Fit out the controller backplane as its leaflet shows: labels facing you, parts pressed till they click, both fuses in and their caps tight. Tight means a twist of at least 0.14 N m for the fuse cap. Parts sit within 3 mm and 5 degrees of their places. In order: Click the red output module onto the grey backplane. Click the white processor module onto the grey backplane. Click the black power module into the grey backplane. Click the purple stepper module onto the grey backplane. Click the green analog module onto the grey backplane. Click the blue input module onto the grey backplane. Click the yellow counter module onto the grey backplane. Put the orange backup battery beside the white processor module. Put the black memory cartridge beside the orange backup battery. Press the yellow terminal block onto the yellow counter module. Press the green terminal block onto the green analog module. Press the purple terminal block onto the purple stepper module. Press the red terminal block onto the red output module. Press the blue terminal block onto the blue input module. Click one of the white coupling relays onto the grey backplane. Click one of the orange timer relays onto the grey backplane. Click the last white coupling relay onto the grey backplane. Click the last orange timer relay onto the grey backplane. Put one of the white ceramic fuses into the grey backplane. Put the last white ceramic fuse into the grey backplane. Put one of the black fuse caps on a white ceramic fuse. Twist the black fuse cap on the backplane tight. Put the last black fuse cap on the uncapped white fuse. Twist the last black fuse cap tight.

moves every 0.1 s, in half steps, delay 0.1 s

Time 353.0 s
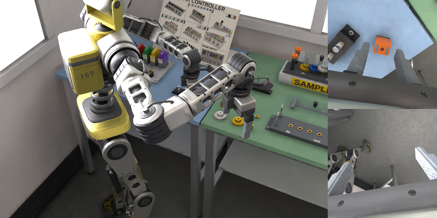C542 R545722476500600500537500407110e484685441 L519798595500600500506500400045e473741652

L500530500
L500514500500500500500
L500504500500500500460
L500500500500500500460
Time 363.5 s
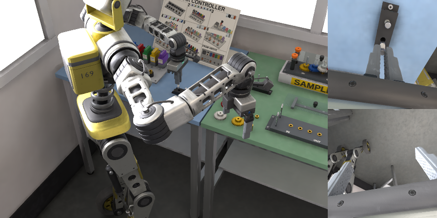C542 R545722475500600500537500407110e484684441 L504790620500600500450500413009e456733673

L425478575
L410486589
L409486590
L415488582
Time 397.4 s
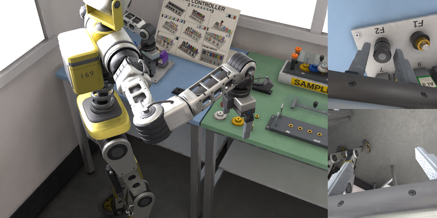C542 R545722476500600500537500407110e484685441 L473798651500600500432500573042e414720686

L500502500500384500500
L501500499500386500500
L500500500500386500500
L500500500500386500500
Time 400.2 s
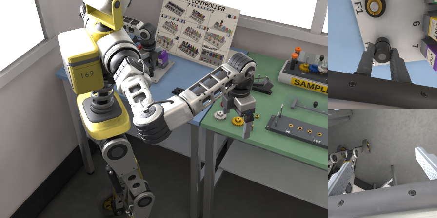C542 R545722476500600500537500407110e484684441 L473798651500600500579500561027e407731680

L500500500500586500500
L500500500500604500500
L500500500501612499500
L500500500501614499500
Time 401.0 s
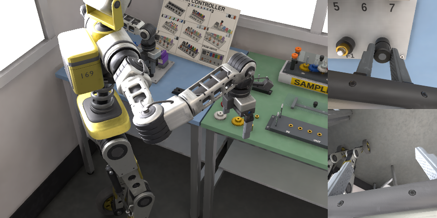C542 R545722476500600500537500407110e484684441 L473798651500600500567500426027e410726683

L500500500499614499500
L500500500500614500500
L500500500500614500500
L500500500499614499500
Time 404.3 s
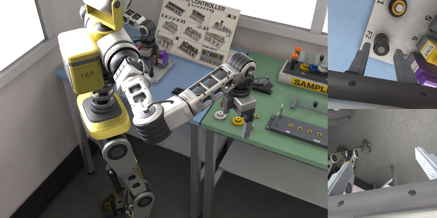C542 R545722476500600500537500407110e484684441 L473791652501600500534500594042e414716687

L517430511
L511450509
L506476506
L501492501
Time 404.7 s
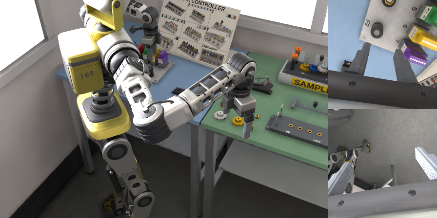C542 R545722476500600500537500407110e484684441 L476778654500600500534500594042e414712688

hold
hold
B499500499
B496500490
B491500473
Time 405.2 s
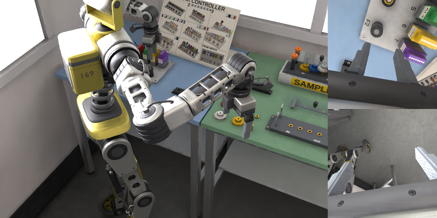C542 R544722475500600500537500407110e483684441 L477778654500600500534500594042e414712688

R497500497 L501500499 B485501455
B480501443
R497500497 B478501437
B479501439
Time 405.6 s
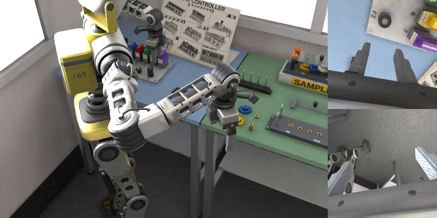C542 R528722461500600500526500403110e464684434 L482778646499600500545500589042e424712687

R500500500 B482501448
B487501464
B494500482
R503500502
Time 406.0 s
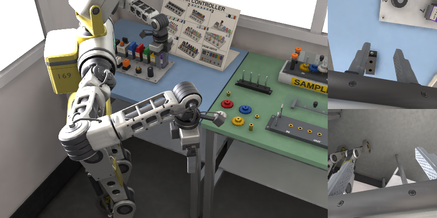C542 R504722445500600500511500401110e436684429 L487778635500600500558500581042e436712685

R505500503 L501502503
L499500502
hold
hold
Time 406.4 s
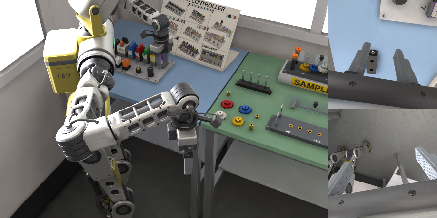C542 R504722445500600500510500401110e436684429 L488778635500600500559500581042e437712685

hold
L484502507500482500500
L467502518500460500500
L445504529500436500500
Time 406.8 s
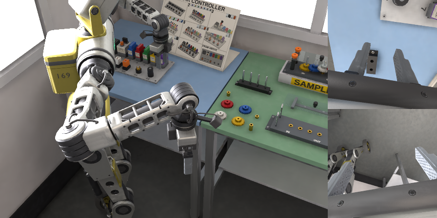C542 R504722445500600500510500400110e436684428 L487778636500600500555500584042e436711685

L431506537500416500500
L420506540500406500500
L417506541500402500500
L416506542500400500500
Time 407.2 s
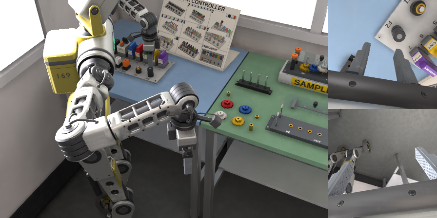C542 R504722445500600500510500400110e436684428 L473779643500600500502500600042e422698687

L417506545500398500500e435416477
L418506543500398500500
L418506543500400500500
L416506542499400502500
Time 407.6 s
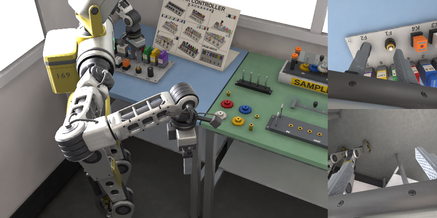C542 R504722445500600500510500400110e436684428 L455780652500600500433500575042e408679682

L416506542500400500500e446450461
L416506542502400501500e445462460
L416506542500400500500e447470459
L418506543500400500500e452474459
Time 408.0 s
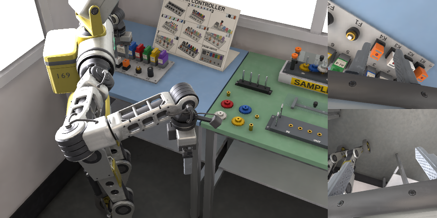C542 R504722445500600500510500400110e436684428 L437782661500600500401500510042e397668674

L418506543499400502500e455480461
L416506542499400502500e461486464
L415506544500400500500e468488468
L416508542500400500500e493482484
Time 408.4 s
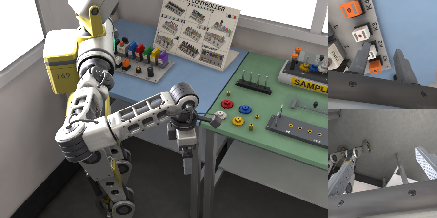C542 R504722445500600500510500400110e436685428 L420783670500600500420500440042e387663666

L418506543499402502500e506484494
L418506543501402503500e502492497
L417506545502402501500e477506485
L421506543500406500500
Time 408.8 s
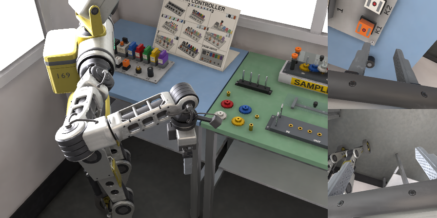C542 R504722445500600500510500400110e436684428 L402785679500600500481500402042e386661663

L428504535500414500500
L446504527500434500500
L464502519500456500500
L483502509500478500500
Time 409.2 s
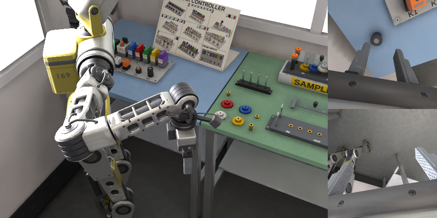C542 R504722445500600500510500400110e436684428 L387786686500600500542500409042e378665658

L494500503
hold
hold
L500512500
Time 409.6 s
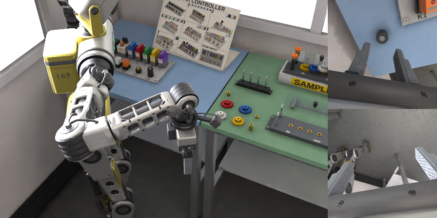C542 R504722445500600500510500400110e436684428 L385786688500600500551500414042e377666657

L500528500
L500544500
L500554500
L502558501
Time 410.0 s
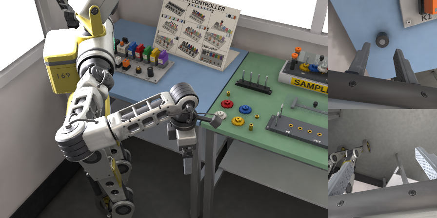C542 R504722445500600500510500400110e436684428 L385793688500600500550500414042e377670661

L502556501
L500544500
L500530500
L500514500
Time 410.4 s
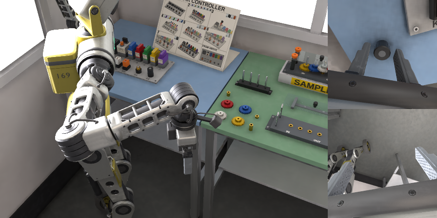C542 R504722445500600500510500400110e436684428 L385803688501600500550500414042e379679666

L500504500499502502460
L500500500499502502460
L500500500500500500473
hold
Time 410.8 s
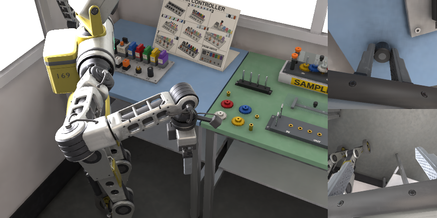C542 R504722445500600500510500400110e436684428 L385804688500600500550500413027e380680668

L500496500
L503478499500504500500
L506454497500512500500
L519436490500536500500e506440481
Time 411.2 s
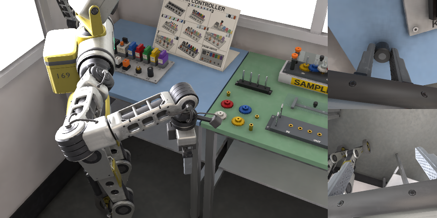C542 R504722445500600500510500400110e436684428 L385801688500600500548500412027e379679667

L537428484500562500500e511434476
L553438479500584500500e512444479
L561454477500596500500e511460485
L564466476500602500500e527466501
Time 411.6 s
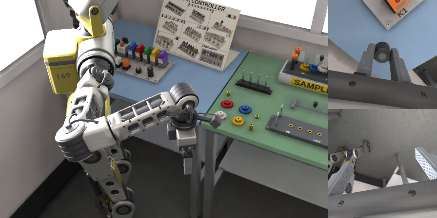C542 R504722445500600500510500400110e436685428 L394788684500600500501500400027e381666662

L562476475500604500500e540470511
L565484475498604499500e538480514
L565492475498604499500e528492516
L563496474500604500500e524500518
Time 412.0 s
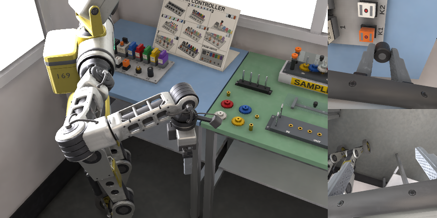C542 R504722445500600500510500400110e436685428 L407783679500600500431500427027e388660664

L563500474500604500500e528504520
L564500476500604500500e531506522
L564502476500604500500e533508523
L562502475500604500500e535510524
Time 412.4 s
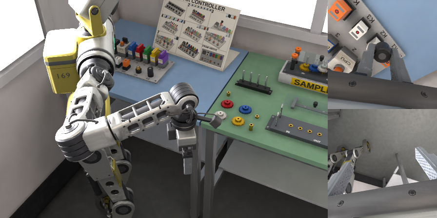C542 R504722445500600500510500400110e436684428 L421783674499600500400499496027e394660668

L563502474498602499500e538512526
L565500475498602499500e541512525
L564500476500604500500e541514525
L562502475500604500500e540518523
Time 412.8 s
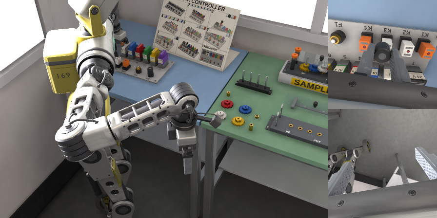C542 R504722445500600500510500400110e436684428 L434783669500600500425500567027e402662674

L562502475500604500500e540522523
L563506474498604499500e537528523
L562508475498604499500e535536524
L558514478501596498500
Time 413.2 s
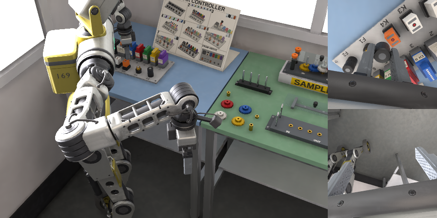C542 R504722445500600500510500400110e436684428 L448784663500600500493500600027e411667679

L552518481501584498500
L537526487500562500500
L521528491500538500500
L509520496
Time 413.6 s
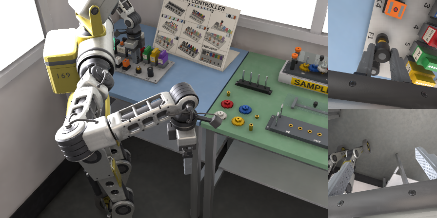C542 R504722445500600500510500400110e436684428 L457788660500600500546500589027e417677683

L504506497500504500500
L500500500
hold
hold
L499508502
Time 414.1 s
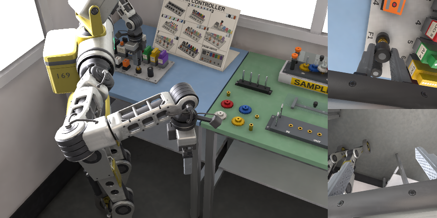C542 R504722445500600500510500400110e436684428 L458790659500600500550500587027e418680684

L499514502
L500516500
L500516500
L498516499
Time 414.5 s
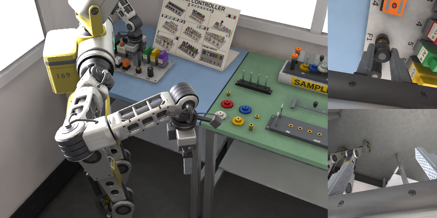C542 R504722445500600500510500400110e436684428 L458792659500600500549500587027e418682685

L498518499
L500516500
L500512500
L500506500
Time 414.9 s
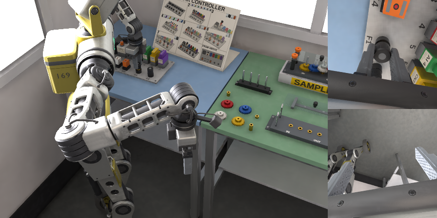C542 R504722445500600500510500400110e436684428 L458796659500600500549500587027e419686686

L500504500
hold
hold
hold
L500502500
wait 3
L500502500500500500515
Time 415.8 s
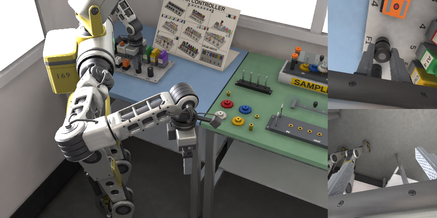C542 R504722445500600500510500400110e436684428 L458796659500600500549500587027e419686686

hold
hold
hold
L500500500500486500500
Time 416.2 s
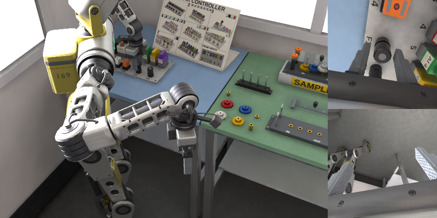C542 R504722445500600500510500400110e436684428 L458797659500600500549500587042e419686686

L500500500500458500500
L500500500500428500500
L500500500500404500500
L500500500500392500500
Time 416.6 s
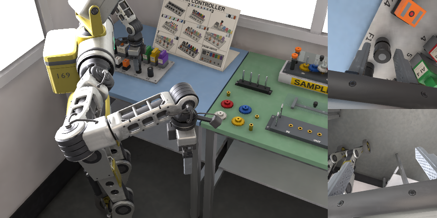C542 R504722445500600500510500400110e436684428 L458797659500600500514500599042e419687686

L500500500500386500500
L500500500500386500500
L500500500500386500500
L500500500502386501500
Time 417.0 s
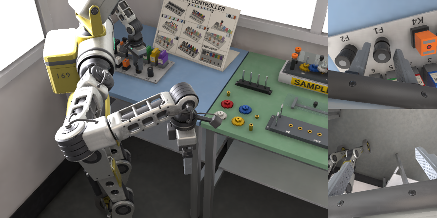C542 R504722445500600500510500400110e436684428 L458797659500600500437500577042e418687686

L500500500502384501500
L500500500500384500500
L500500500500386500500e488506500
L500500500500386500500
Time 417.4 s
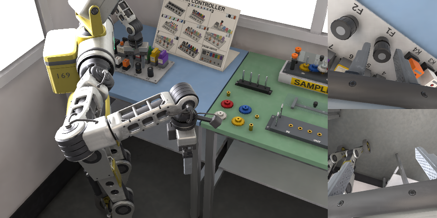C542 R504722445500600500510500400110e436684428 L458797659500600500400500504042e418688686

L501500498500386500500
L500500500500386500500
L500500500500386500500
L500500500500386500500
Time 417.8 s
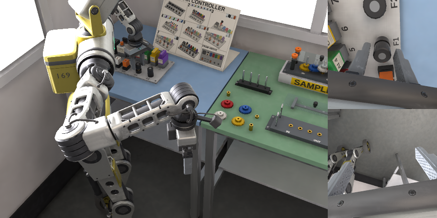C542 R504722445500600500510500400110e436684428 L458797659500600500430500429042e416689686

L500500500500386500500
L500500500500384500500
L500500500500384500500
L500500500500386500500
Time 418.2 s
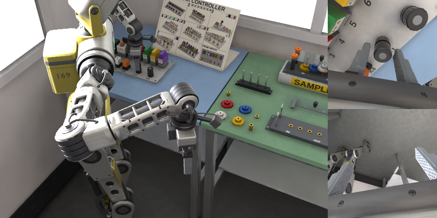C542 R504722445500600500510500400110e436684428 L458797659500600500507500400042e416689686

L500500500500386500500
L500500500500390500500
L500500500500396500500
L500500500500416500500
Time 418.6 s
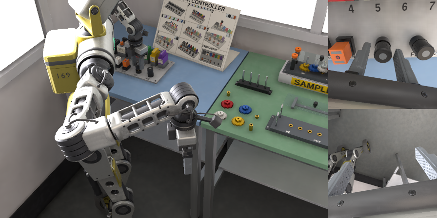C542 R504722445500600500510500400110e436684428 L458796660500600500577500437042e415689686

L500500500500444500500
L500500500500470500460
L500500500500488500460
L500500500500498500470
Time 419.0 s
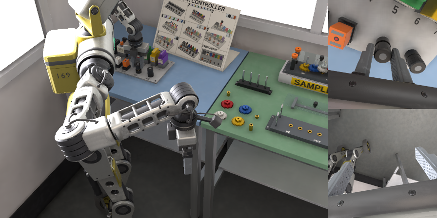C542 R504722445500600500510500400110e436684428 L458796659500600500595500469027e415689686

hold
L498500499500516500500
L498500499500542500500
L498502499500572500500e498506499
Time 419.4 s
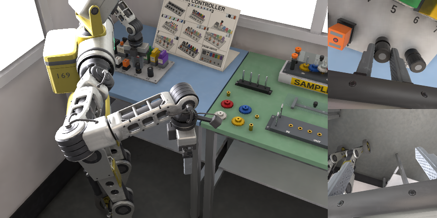C542 R504722445500600500510500400110e436684428 L458796659500600500592500461027e415689686

L498502499500596500500
L498502499500610500500
L498502499500614500500
L498502499500614500500
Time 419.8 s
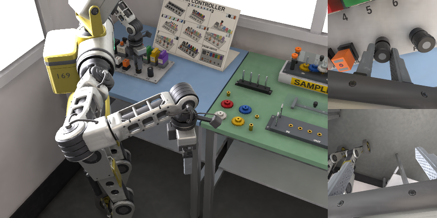C542 R504722445500600500510500400110e436685428 L458797659500600500545500411027e415690686

L497502501500614500500
L497502501500616500500
L497502501500616500500
L497502501500614500500
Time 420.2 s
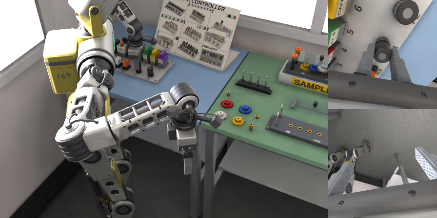C542 R504722445500600500510500400110e436685428 L458797659500600500463500407027e416689686

L497502501500614500500
L497502501500614500500
L497502501500614500500
L499502502500614500500e497500501
